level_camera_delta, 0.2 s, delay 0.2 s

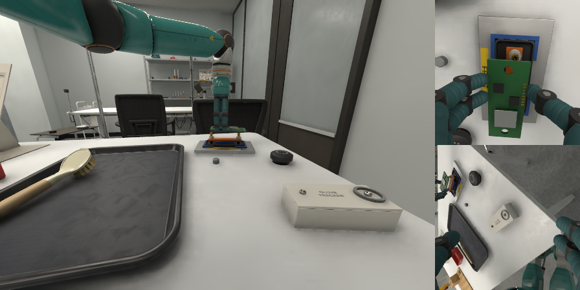R 369 -37 128, -47 77 44, 56 64 -52, 109, tips 0 -64 145, 12 63 146, -12 62 147. L 13 93 513, 0 100 -2, 6 2 100, 42, tips 0 29 145, 12 -29 147, -12 -29 147. Base. Head 22 17. Camera 923, 0 29 96, 100 0 0

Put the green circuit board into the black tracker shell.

R500500500500500500501t500500500i500500500m500499500 L492507507500500500485t500492498i500506499m500506499 B500500500 E501500
